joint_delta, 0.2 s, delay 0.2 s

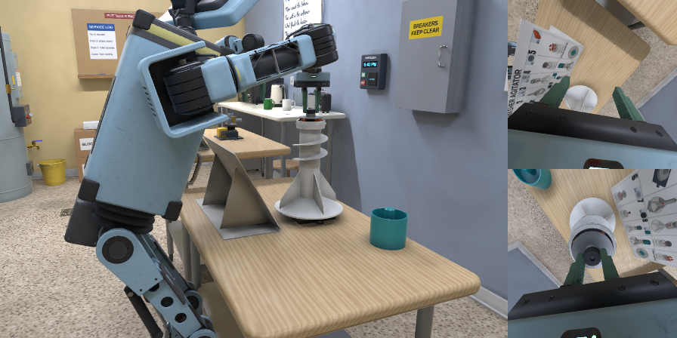R joints 128 1 -92 70 -74 94 -6, 510 44 377, 0 0 -100, -96 26 0, 29. L joints 132 67 -89 112 105 -106 -25, 421 353 400, 0 0 -100, 95 31 0, 80. Torso joints 448. Base. Camera -125 -1123 494, 34 91 -24, 94 -35 -1

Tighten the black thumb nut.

R511498479498520486783495 L498500499500499502500500 T501
